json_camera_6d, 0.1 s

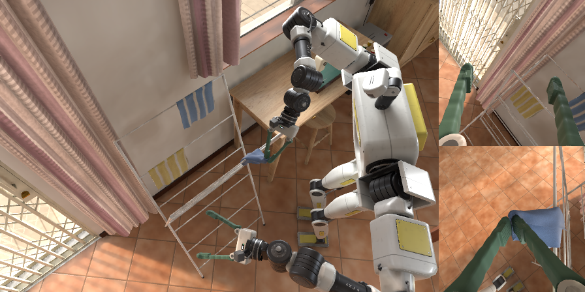R 193 50 1216, -35 87 34, -79 -47 39, 2. L -44 289 1024, -89 -14 43, 20 -97 11, 124. Camera 2408, -4 -52 -85
{"right": {"position": [0.193, 0.050, 1.216], "rotation": [-0.505, 0.134, -0.852, -0.788, -0.474, 0.393], "gripper": 0.002}, "left": {"position": [-0.044, 0.289, 1.024], "rotation": [-0.402, -0.183, -0.897, 0.205, -0.973, 0.106], "gripper": 0.124}}

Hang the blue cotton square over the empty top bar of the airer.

{"right": {"position": [0.204, 0.071, 1.227], "rotation": [-0.505, 0.133, -0.853, -0.789, -0.472, 0.393], "gripper": 0.001}, "left": {"position": [-0.044, 0.289, 1.023], "rotation": [-0.402, -0.183, -0.897, 0.205, -0.973, 0.106], "gripper": 0.124}}
